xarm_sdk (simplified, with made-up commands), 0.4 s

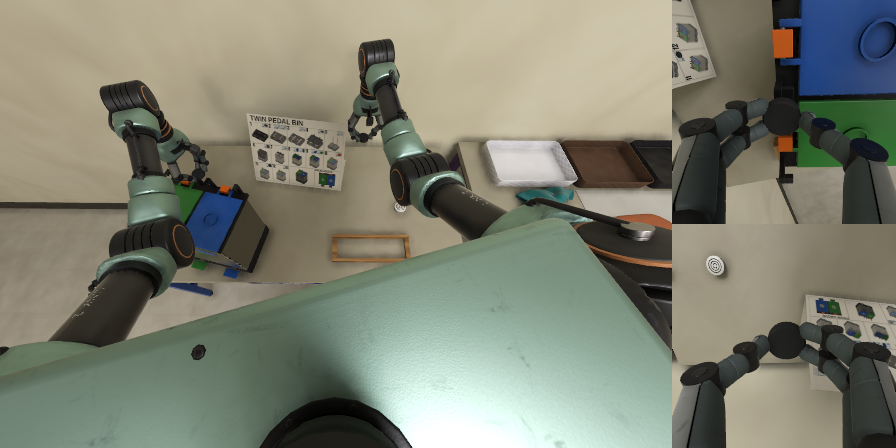R 643 -264 366, 0 0 -100, 26 97 0, 25, tips 0 -21 145, 12 22 146, -12 21 146. L 637 275 368, 0 0 -100, -82 57 0, 25, tips 0 21 145, 12 -22 146, -12 -20 146. Base. Camera 115 -14 920, 40 -12 -91, -27 -96 0
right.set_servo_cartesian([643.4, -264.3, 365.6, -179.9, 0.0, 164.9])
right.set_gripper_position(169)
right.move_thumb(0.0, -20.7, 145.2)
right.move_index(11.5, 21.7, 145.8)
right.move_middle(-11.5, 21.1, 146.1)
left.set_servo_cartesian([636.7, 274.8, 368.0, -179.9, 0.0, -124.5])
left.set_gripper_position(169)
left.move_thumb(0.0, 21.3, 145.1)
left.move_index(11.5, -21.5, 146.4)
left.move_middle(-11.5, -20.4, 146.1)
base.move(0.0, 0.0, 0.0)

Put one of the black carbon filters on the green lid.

right.set_servo_cartesian([643.5, -265.6, 365.7, -180.0, 0.1, 164.9])
right.set_gripper_position(71)
right.move_thumb(0.0, -8.7, 141.1)
right.move_index(11.5, 13.5, 143.4)
right.move_middle(-11.5, 10.4, 142.4)
left.set_servo_cartesian([636.2, 273.7, 368.3, -179.9, 0.1, -124.5])
left.set_gripper_position(71)
left.move_thumb(0.0, 8.9, 140.7)
left.move_index(11.5, -11.1, 143.5)
left.move_middle(-11.5, -11.3, 143.4)
base.move(0.3, 14.7, 6.9)
